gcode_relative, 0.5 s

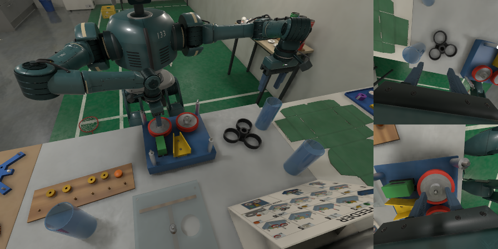R 308 -30 141, 1 0 -100, -100 -5 -1, 45. L 417 412 292, 0 0 -100, -7 -100 0, 60. Base. Camera 826 -76 693, -62 22 -76, 32 95 1

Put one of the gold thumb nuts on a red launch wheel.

T1 G91 G1 X7.7 Y-16.9 Z51.8 A0.1 B0.4 C6.4 S45.5
